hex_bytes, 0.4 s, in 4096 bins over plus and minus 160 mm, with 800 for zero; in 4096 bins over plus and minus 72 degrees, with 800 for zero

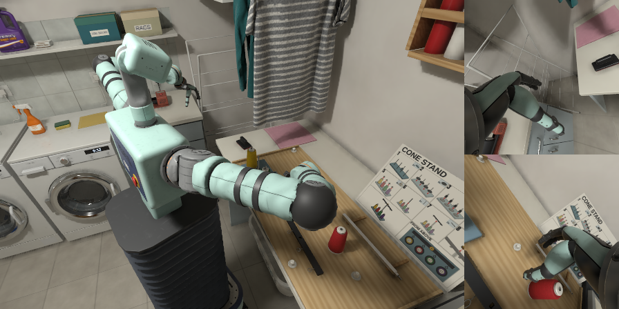R 270 697 627, 0 100 1, 86 0 51, 60, tips 13 3 105, 20 76 106, 5 76 106. L -244 571 1247, 0 100 0, -54 0 -84, 81, tips 13 10 103, 18 -89 104, 3 -90 105. Base. Camera 861, -3 60 80, 100 6 0

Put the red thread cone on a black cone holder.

38F8308818027F98303E9800800800800800800800800800804801801800800800000800800800800800800800800800800800800
